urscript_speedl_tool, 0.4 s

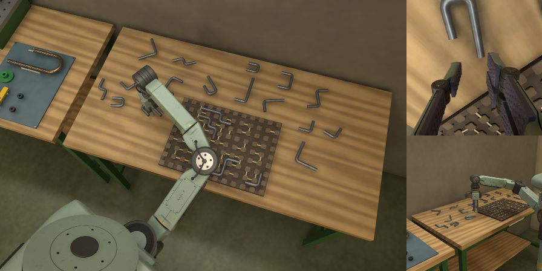R -236 1262 656, 1 100 0, 85 0 52, 33. Base. Camera 1332, -3 92 39, 100 3 0

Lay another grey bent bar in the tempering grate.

speedl(in_tool([0.100, -0.072, 0.029, 0.00, 0.00, -0.42]), a=5)
rq_move(191)
set_base([0.000, 0.000, 0.000])
